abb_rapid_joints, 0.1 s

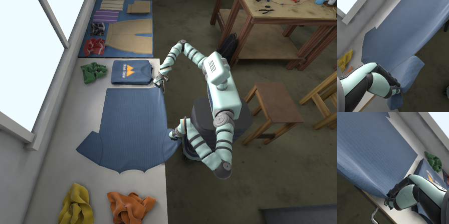R joints 86 77 -63 122 -134 95 -142, 500 -212 858, -27 0 -96, 96 1 -27, 0, tips 13 29 105, 18 40 105, 4 42 106. L joints 63 96 -30 137 123 -102 94, 403 270 909, -33 0 -94, -94 -1 33, 0, tips 11 -30 105, 18 -37 104, 3 -39 105. Torso joints 130. Base. Camera 544 705 1932, -8 -53 -85, -100 6 6
T_ROB_R: MoveAbsJ [85.6,77.4,-62.6,122.3,-134.2,95.2,-142.4], vmax, fine, tool0;
T_ROB_R: g_MoveTo 0.0;
T_ROB_R: Set_thumb [12.5,28.7,105.1];
T_ROB_R: Set_index [18.0,40.3,104.9];
T_ROB_R: Set_middle [4.1,41.7,105.6];
T_ROB_L: MoveAbsJ [63.1,96.3,-30.1,137.4,122.5,-102.3,94.4], vmax, fine, tool0;
T_ROB_L: g_MoveTo 0.0;
T_ROB_L: Set_thumb [11.3,-29.6,104.7];
T_ROB_L: Set_index [17.9,-37.5,103.9];
T_ROB_L: Set_middle [3.3,-38.9,105.1];
Set_torso [130.0];
Set_base [0.0,0.0,0.0];

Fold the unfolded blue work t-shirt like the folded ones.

T_ROB_R: MoveAbsJ [86.5,77.0,-62.7,120.8,-133.3,95.9,-143.8], vmax, fine, tool0;
T_ROB_R: Set_thumb [17.4,66.3,83.7];
T_ROB_R: Set_index [14.1,16.6,90.0];
T_ROB_R: Set_middle [4.2,28.4,97.6];
T_ROB_L: MoveAbsJ [67.0,94.5,-30.9,134.3,125.4,-106.1,94.7], vmax, fine, tool0;
T_ROB_L: Set_thumb [17.8,-65.7,84.1];
T_ROB_L: Set_index [13.9,-15.3,89.9];
T_ROB_L: Set_middle [4.8,-27.3,97.9];
Set_base [0.0,0.2,0.0];
